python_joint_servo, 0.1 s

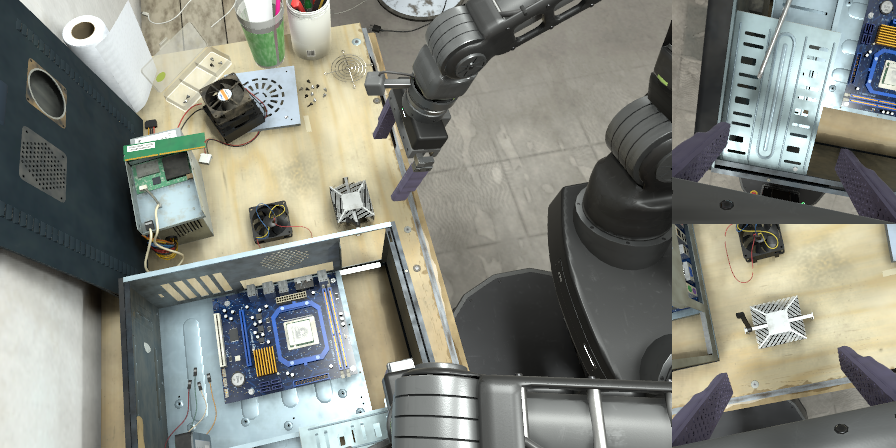R joints 2 -8 -2 124 -24 49 5, 437 -285 141, 26 1 -97, 3 -100 0, 110. L joints -41 24 -30 82 -8 81 14, 518 127 223, 0 0 -100, 0 -100 0, 110. Torso joints 573. Camera 586 141 885, -5 -41 -91, -98 18 -3
right.servo_j([0.040, -0.143, -0.034, 2.173, -0.420, 0.854, 0.083])
right.gripper.move(0.110)
left.servo_j([-0.724, 0.426, -0.532, 1.438, -0.132, 1.411, 0.249])
left.gripper.move(0.110)
torso.move(0.573)

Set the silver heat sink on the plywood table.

finish()
